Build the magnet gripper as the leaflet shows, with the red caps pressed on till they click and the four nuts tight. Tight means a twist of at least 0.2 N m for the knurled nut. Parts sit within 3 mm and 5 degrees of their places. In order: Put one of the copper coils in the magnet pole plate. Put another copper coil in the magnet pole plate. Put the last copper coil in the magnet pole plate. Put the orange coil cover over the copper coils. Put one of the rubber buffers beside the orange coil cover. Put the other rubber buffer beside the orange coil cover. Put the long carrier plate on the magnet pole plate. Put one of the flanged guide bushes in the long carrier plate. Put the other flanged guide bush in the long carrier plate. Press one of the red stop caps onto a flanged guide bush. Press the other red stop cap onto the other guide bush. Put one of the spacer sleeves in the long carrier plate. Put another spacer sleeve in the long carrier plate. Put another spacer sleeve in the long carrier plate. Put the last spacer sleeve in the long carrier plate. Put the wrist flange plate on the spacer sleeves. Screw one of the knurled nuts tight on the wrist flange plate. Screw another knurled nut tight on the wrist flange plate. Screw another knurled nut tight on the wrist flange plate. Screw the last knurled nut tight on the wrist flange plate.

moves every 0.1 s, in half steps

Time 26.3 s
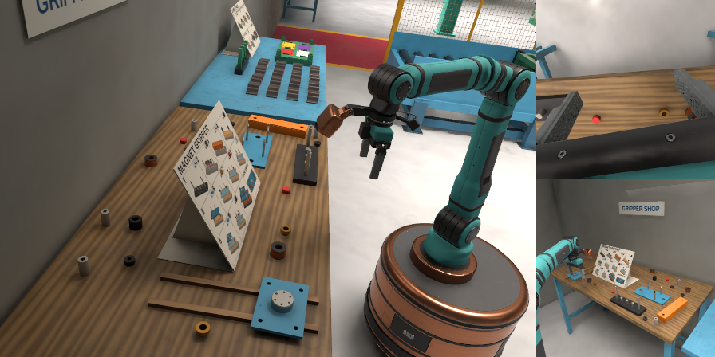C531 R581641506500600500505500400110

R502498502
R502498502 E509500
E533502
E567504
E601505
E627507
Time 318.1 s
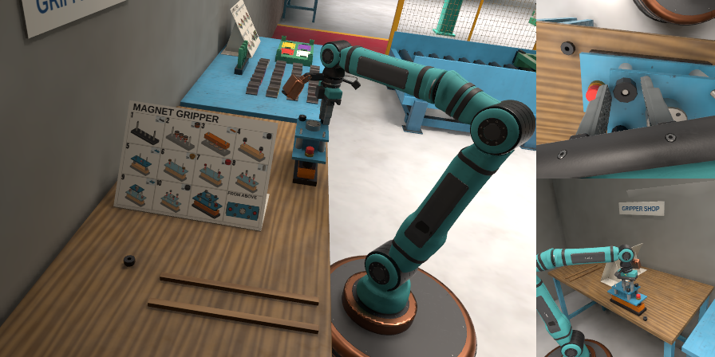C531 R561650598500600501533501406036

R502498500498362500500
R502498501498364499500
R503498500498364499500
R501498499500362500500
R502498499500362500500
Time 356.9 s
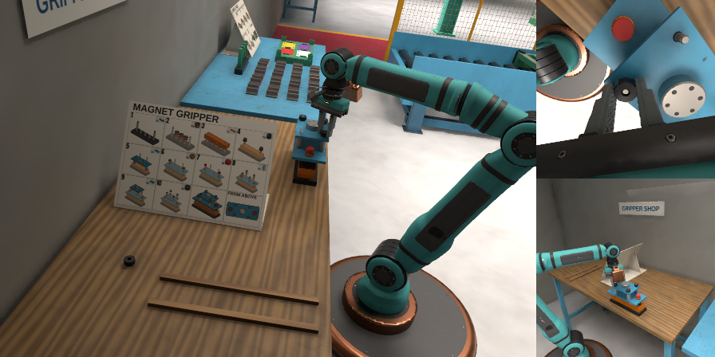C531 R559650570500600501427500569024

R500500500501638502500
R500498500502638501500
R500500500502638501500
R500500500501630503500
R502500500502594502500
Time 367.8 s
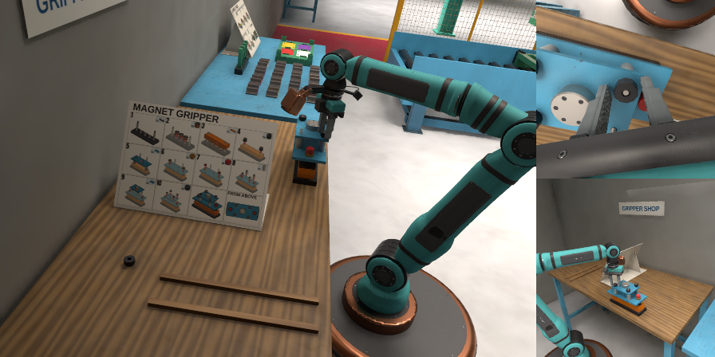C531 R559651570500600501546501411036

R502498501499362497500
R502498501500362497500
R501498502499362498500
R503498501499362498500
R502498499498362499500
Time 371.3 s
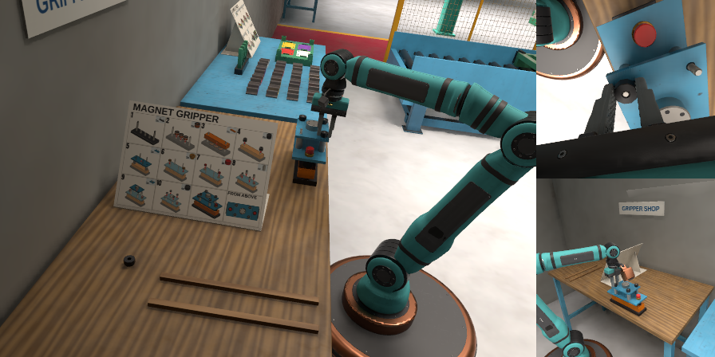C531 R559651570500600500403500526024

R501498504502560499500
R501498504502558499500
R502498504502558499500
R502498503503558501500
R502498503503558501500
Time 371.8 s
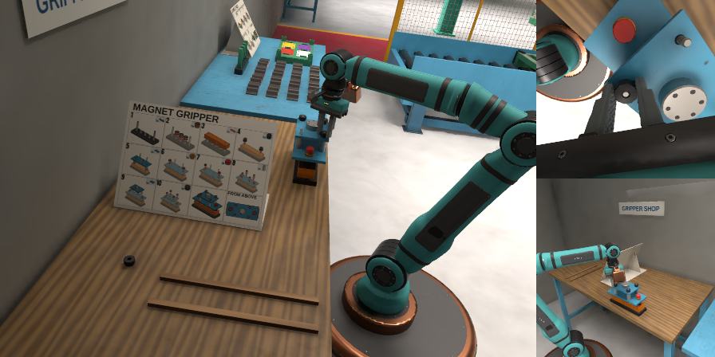C531 R559651570500600500423500563024

R503498503503558500500
R503498503503558500500
R503498503503558500500
R503498502503558500500
R503498502502558501500
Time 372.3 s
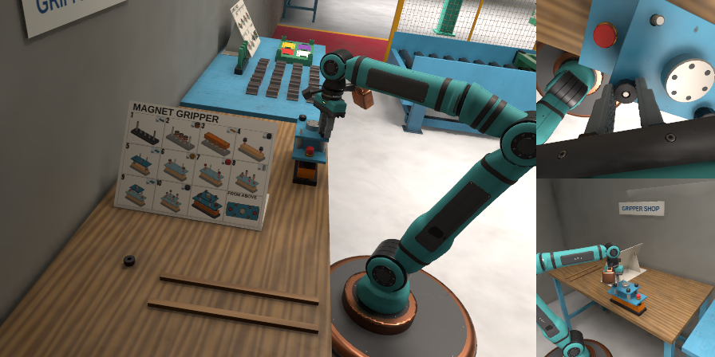C531 R559651570501600501455500589024

R503498504502558501500
R503498503502558501500
R503498503502558501500
R502498502502558500500
R502498502502558500500
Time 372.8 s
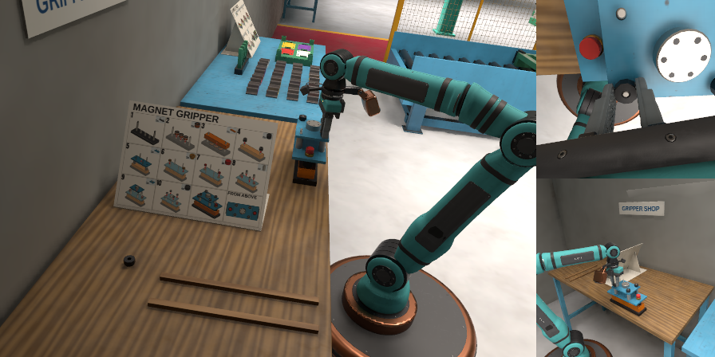C531 R559651570500600500495500600024

R502498502502558500500
R502498502502554500500
R504498502502540500500
hold
hold
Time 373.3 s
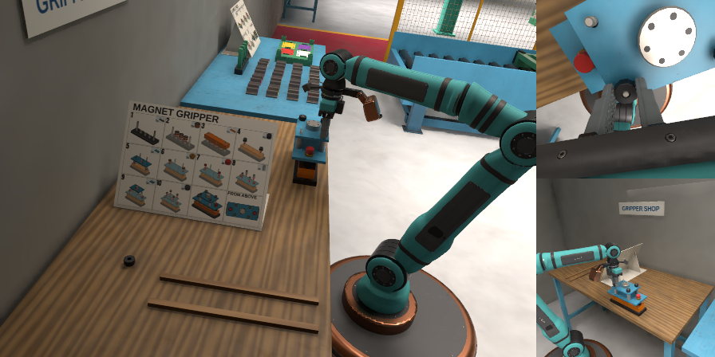C531 R559651570501600500528500596024

hold
R502498501
hold
R502498501502506499500
R502498501502514499500
R502498501502518499500
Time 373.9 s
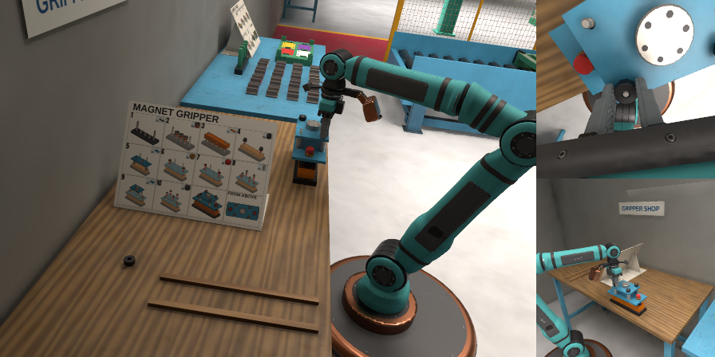C531 R559651570501600500532499595024

R503498501502516499500
hold
hold
hold
hold
R503498501502458499515
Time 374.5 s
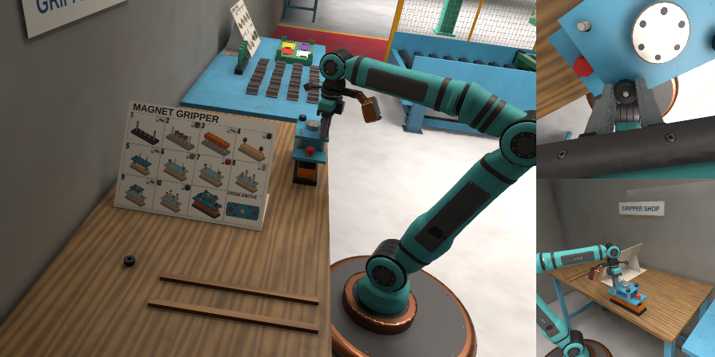C531 R559651570501600500537499593024

R503498501502412499512
R503498501500376500500
R502498500500364500500
R502498500500362498500
R502498498500360498500
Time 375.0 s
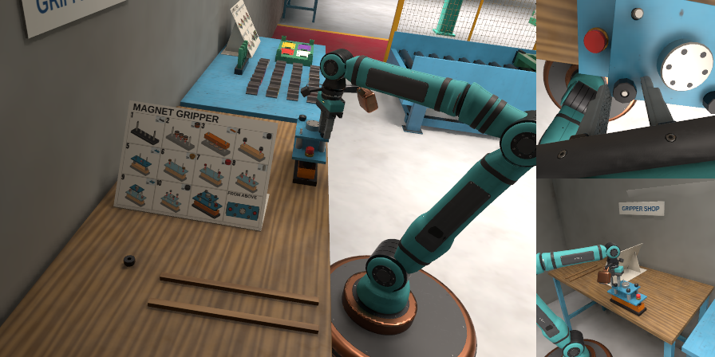C531 R559651571501600501462500593036

R503498499501360498500
R503498499500368500500
R503496500500406500500
R503498501500448500500
hold
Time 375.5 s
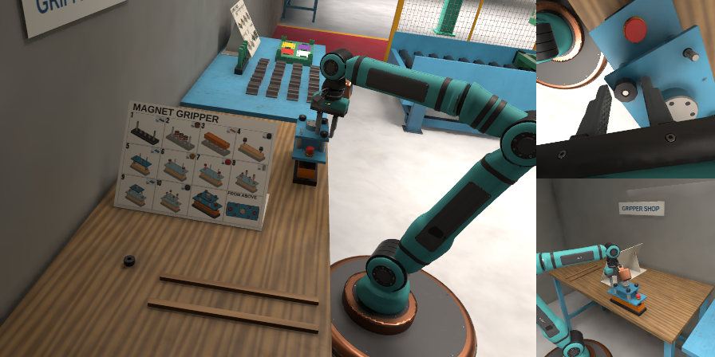C531 R559651570501600501407501537036

hold
hold
hold
R501498502500520500464
R501498502501538502500
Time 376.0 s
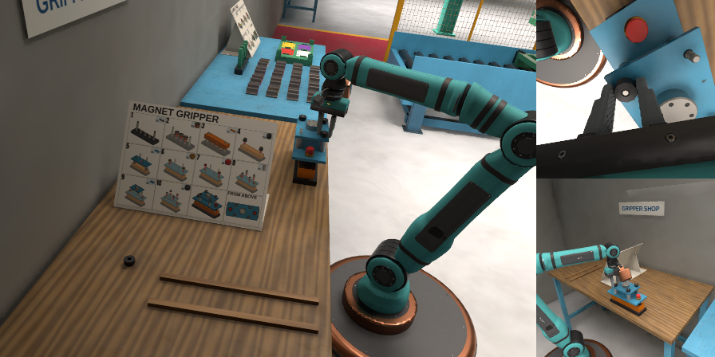C531 R559651571501600501408500539024

R500498500501552502500
R500498500501556502500
R503498501500490500500
hold
hold
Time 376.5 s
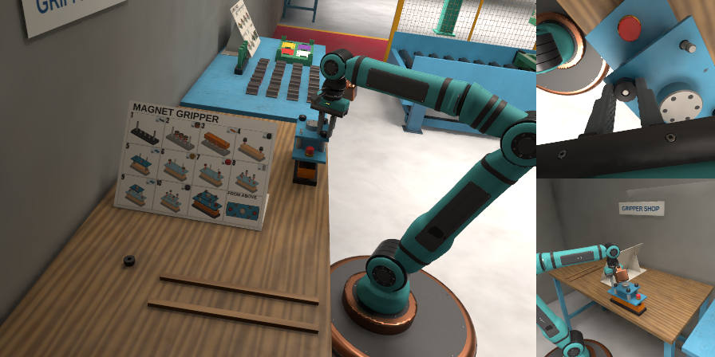C531 R559651571501600501412500548024

hold
hold
R500498500500506500500
R500498500500516500500
hold
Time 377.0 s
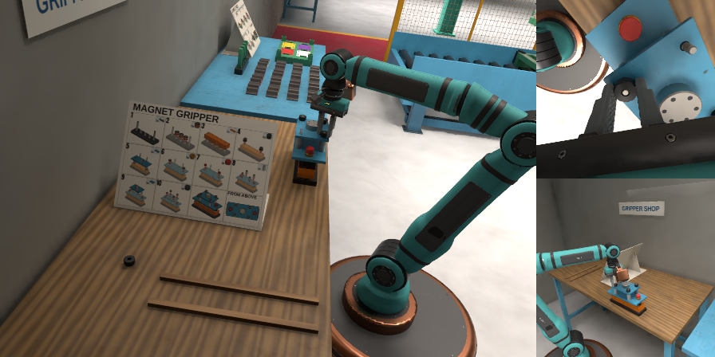C531 R559651571501600501413500549024

hold
R503498501500508500500
hold
hold
hold
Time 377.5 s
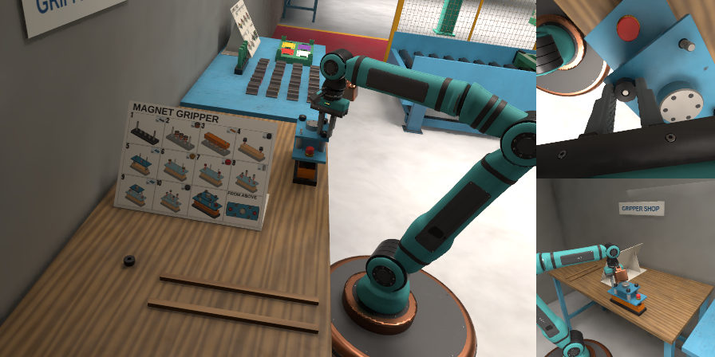C531 R559651571501600501415500552024

R503498501500502500521
hold
hold
hold
R500488500
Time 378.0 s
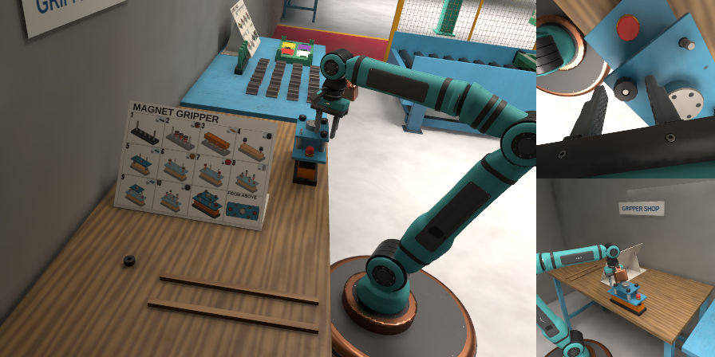C531 R559651571501600501415500553045

R500470500
R493454493
R482450478500496500500
R464448457500492500500
R443444434500488500500
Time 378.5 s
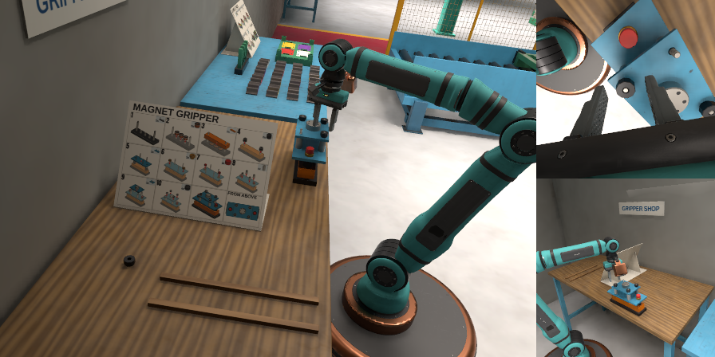C531 R555642567501600502414500551045

R427436418498484501500
R418432406498482501500
R412432402498482501500
R412432399498482501500
R410432399498482501500
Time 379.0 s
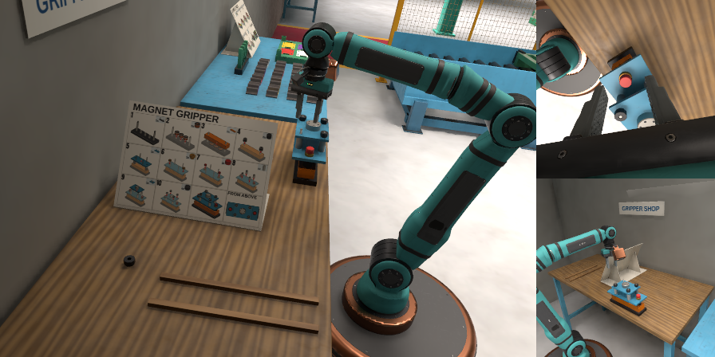C531 R538629548501600502408500540045

R409434401496480502500
R407442398496480502500
R404450396496480501500
R403464394496480501500
R400478392498480501500
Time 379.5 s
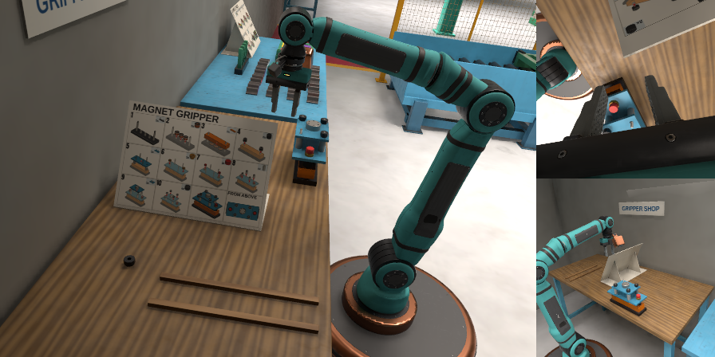C531 R519618527500600502404500527045

R401498391498480501500
R401516392498480501500
R403532393496480501500
R405544395496480501500
R407554396498480500500
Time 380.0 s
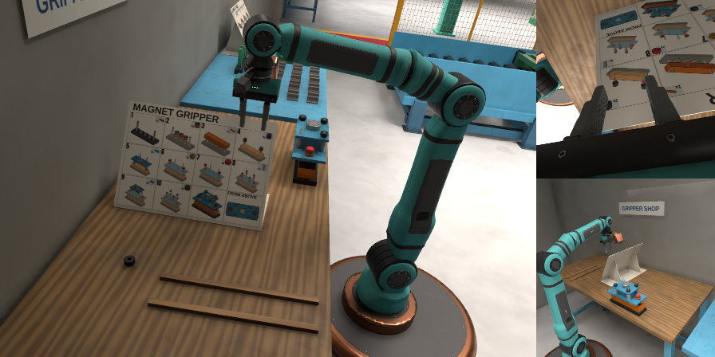C531 R499623505500600501401500513045

R411562398498480500500
R412568399498480500500
R413570403498480502500
R414572403498480502500
R413574404498482502500
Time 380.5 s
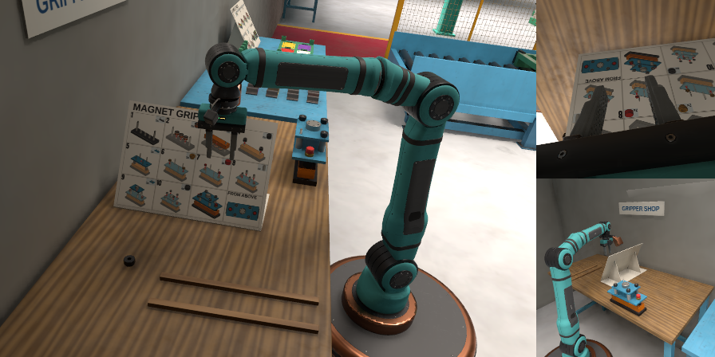C531 R481637485500600501400500499045

R414576404498482500500
R414576406498482500500
R415574406498480500500
R415574405498480502500
R414572404498480502500
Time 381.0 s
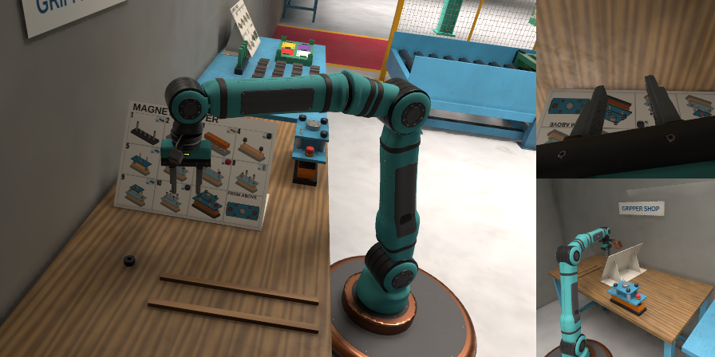C531 R463652466501600501401501485045

R414572404498480502500
R412570404498480502500
R412572406500480502500
R419568412500482500500
R428560420500484500500
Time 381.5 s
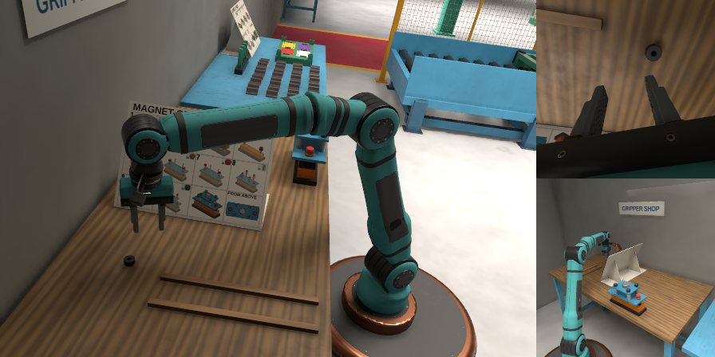C531 R445667446501600501404501471045

R445552439498488501500
R464544462497492501500
R483534482
R496520494
hold
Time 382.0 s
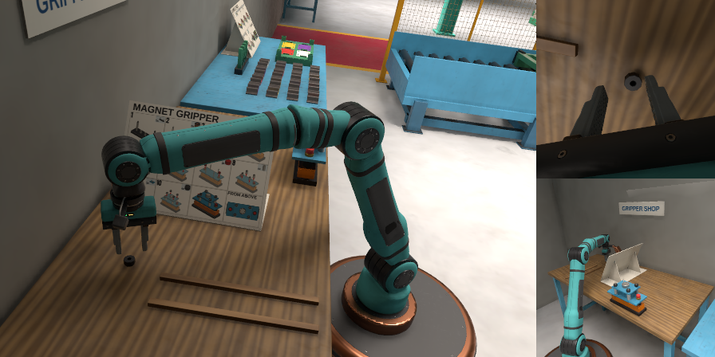C531 R438675439500600500406500467045

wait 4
R501496503
R501494503
hold
hold
hold
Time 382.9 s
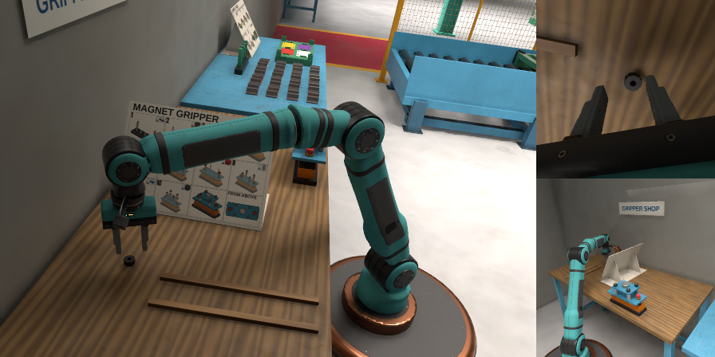C531 R438675439500600500406500467045

R493516514500494500500
R483536524500488500500
R482554526500484500500
R487556518500486500500
R494550510499490502500
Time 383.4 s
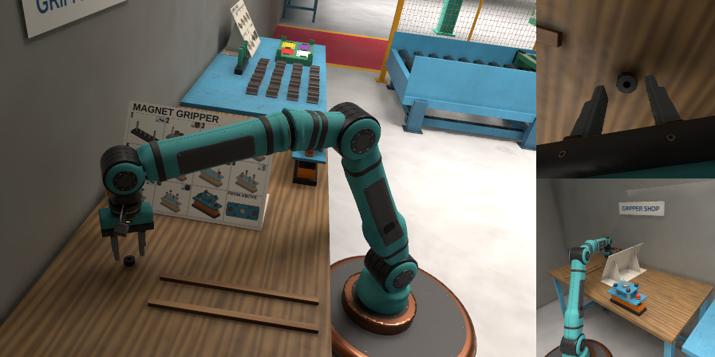C531 R436683443501600500409500459045

R498542506
R501528503
hold
hold
hold
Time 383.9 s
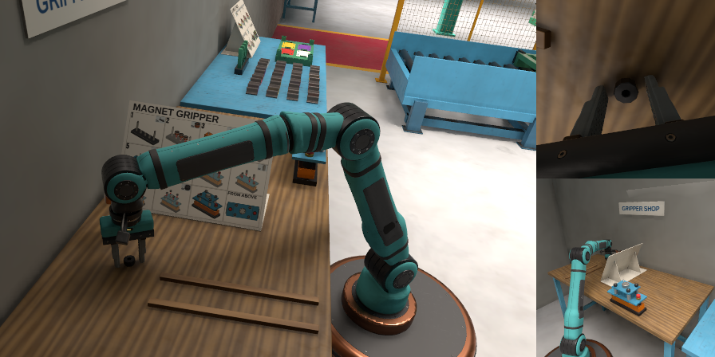C531 R435688443500600500409500458045

R501496503500500500460
R501496503500500500460
R501496503500500500460
R502498501500500500490
R504494502500500500490
R505482504500498500490
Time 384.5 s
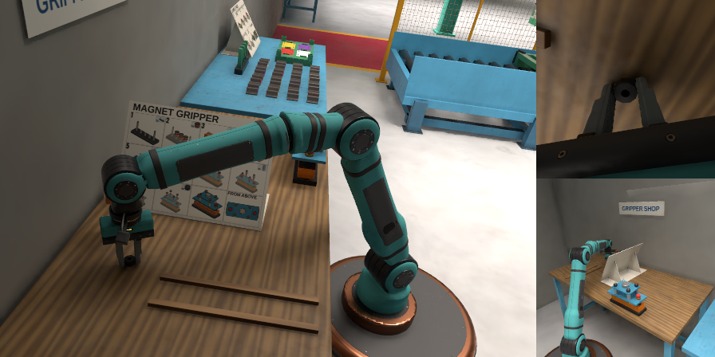C531 R436688443500600500409500458026

R508466510500496500500
R522450528500488500500
R540438547500478500500
R558424568500468500500
R570414582500462500500
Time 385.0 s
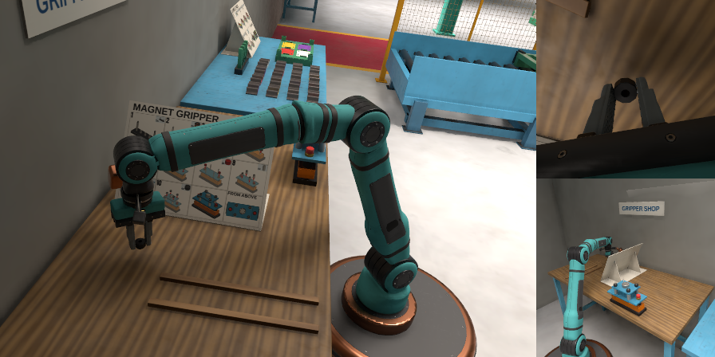C531 R442678451500600500416500446026

R577408590500458500500
R580408592500456500500
R581406592500456500500
R579406592500458500500
R578406592500458500500
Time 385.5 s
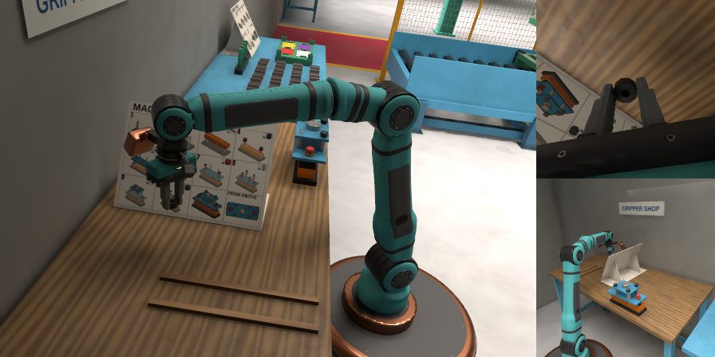C531 R458659469500600500436500423026

R578406591500458500500
R580406592500458500500
R581406592502458499500
R580408592502460499500
R580408591502460499500
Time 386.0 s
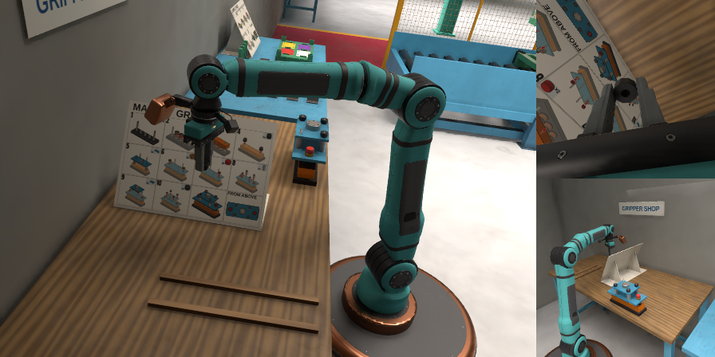C531 R473641487500600500461500408026

R580410593500460500500
R582412595500458500500
R584416597500458500500
R585420598502458499500
R587428601502460500500
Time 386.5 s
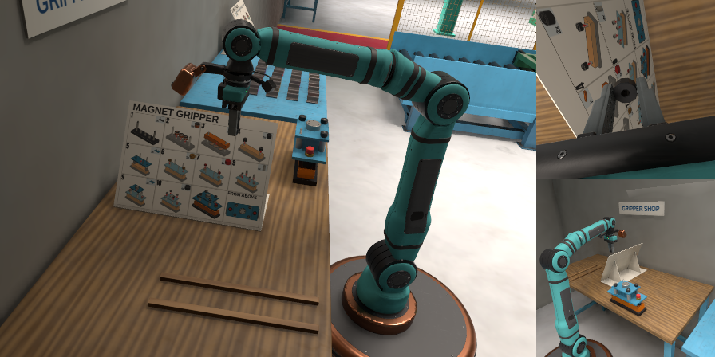C531 R490624507500600500490500401026

R589438605502460500500
R590454612500458500500
R592470614500458500500
R591490616500456500500
R590506618502458500500
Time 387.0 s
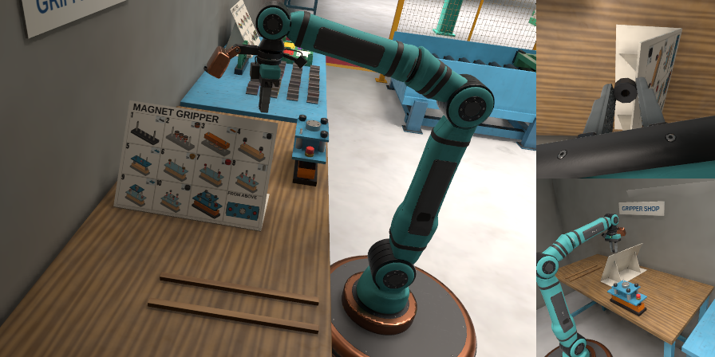C531 R508617530500600499520499402026

R589522619502458500500
R587534617502458500500
R586542616502458501500
R584548614503458499500
R584552613503458499500
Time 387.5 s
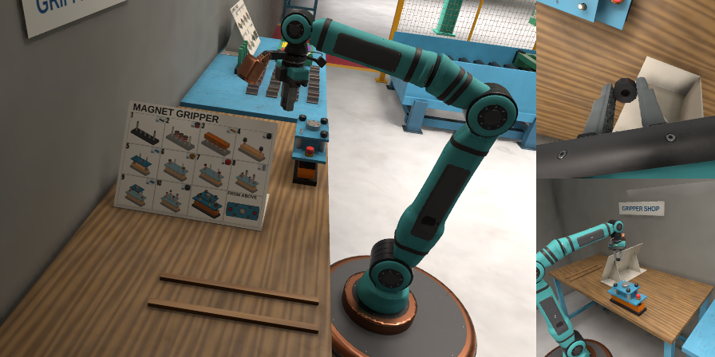C531 R525624553500600499548500412026

R580554611503458499500
R573554601503462499500
R564550587501468498500
R544546561501478498500
R526542537
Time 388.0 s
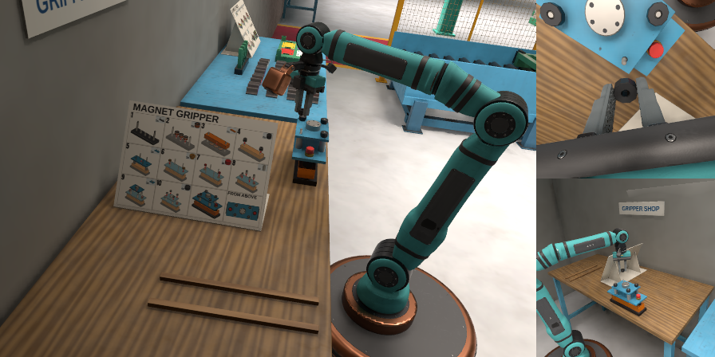C531 R538635571500600499568499426026

R512530516
R506516505501498501500
R503504500
hold
hold
hold
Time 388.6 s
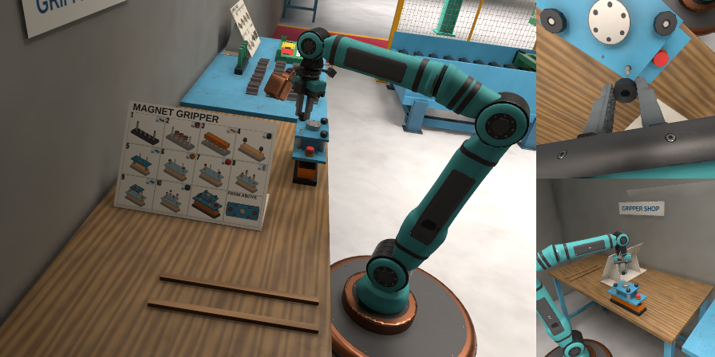C531 R539638573500600500569500427026

hold
R501498499
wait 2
R506522497
R507544496
R507556496
R506552497
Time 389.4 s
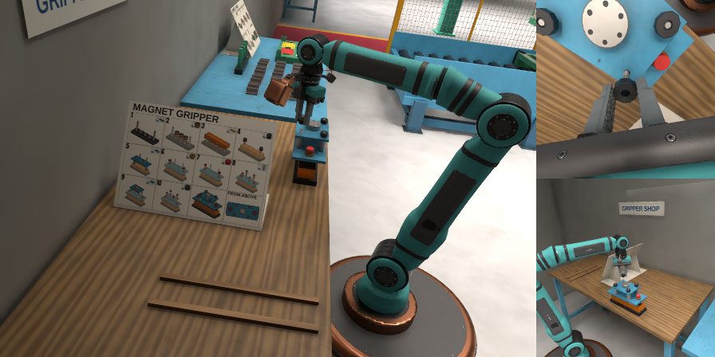C531 R540643572500600500569500427026

R504540498
R504532498
R501522499
R501512499
R501502499
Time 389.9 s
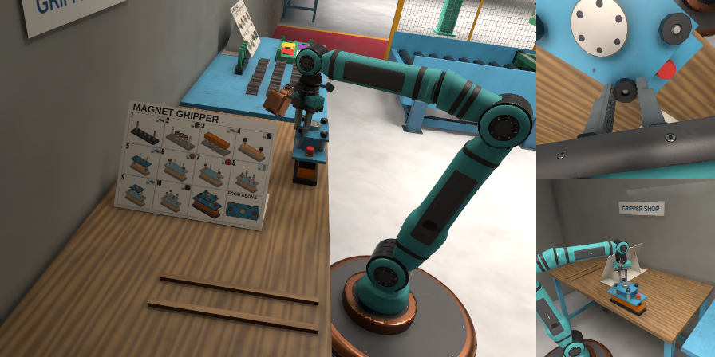C531 R540650572500600500569500427026

hold
hold
R501502499500546500500
R501502499500592500500
R501502498500630500500
R501502498500640500500
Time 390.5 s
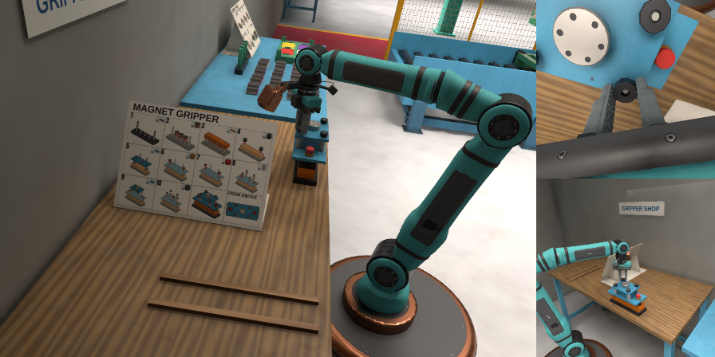C531 R540650572500600500536500407026

R503502499500644500500
R502502498500644502500
R502502498500646502500
R503502497500644500500
R503502496498646501500
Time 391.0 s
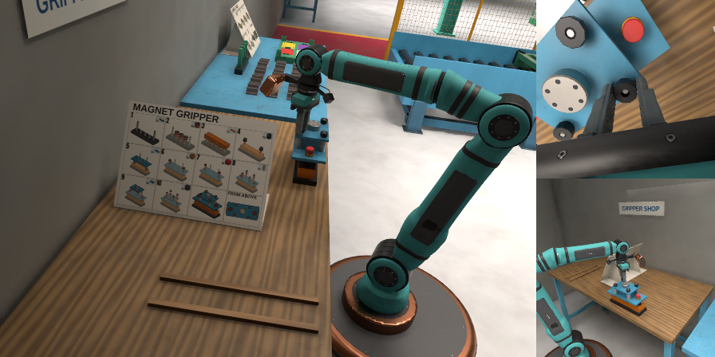C531 R540650572500600500439500420026

R502502496498644501500
R501502496499646502500
R502502497498644499500
R501502496498646499500
R500502496498646500500
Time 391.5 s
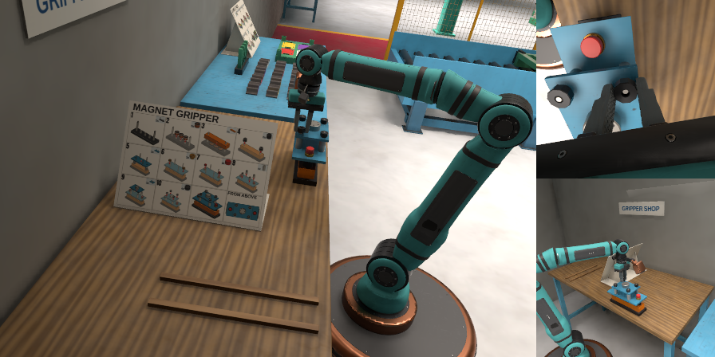C531 R540650572500600500401500510026

R502502496498646500500
R501500496498644501500
R501500497498644501500
R500500497499644501500
R500502497497646500500
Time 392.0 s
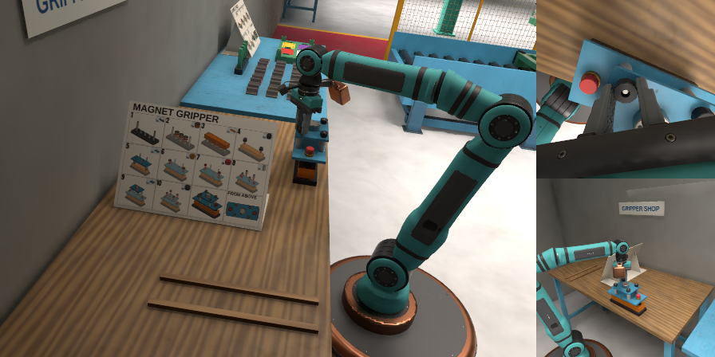C531 R540650572500600501457499590026

R499500497498638499500
R500500498498600500500
hold
R502500498
hold
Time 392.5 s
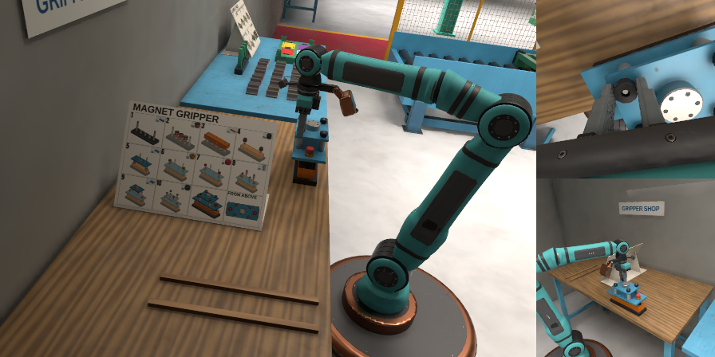C531 R540650572500600500519499598026

hold
R502500498498502500500
hold
hold
hold
R502498500500500500500
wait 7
R502500498498456500514
R502500498498410500510
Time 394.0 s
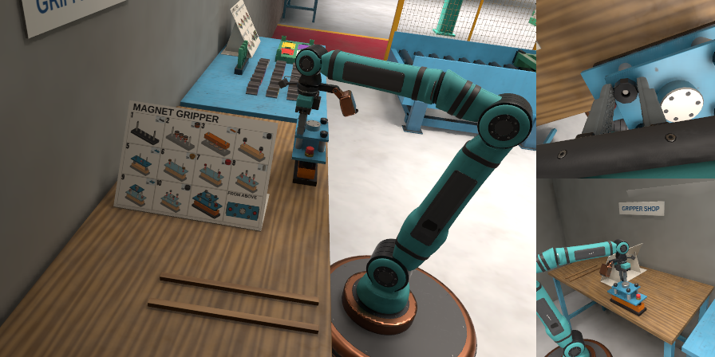C531 R540650572500600500517500599038

R502500498500372500500
R502498500500362500500
R502498500502358500500
R503498499500358500500
R503498499502358501500
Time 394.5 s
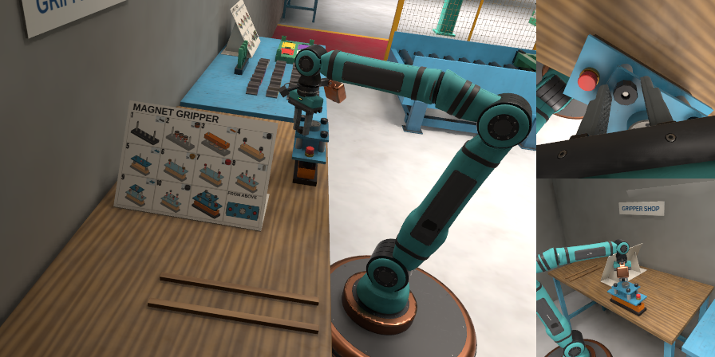C531 R540650572500600500430500571036

R501496499501358501500
R502496499501358502500
R502496499501358502500
R502498500500358500500
R502498500500358500500
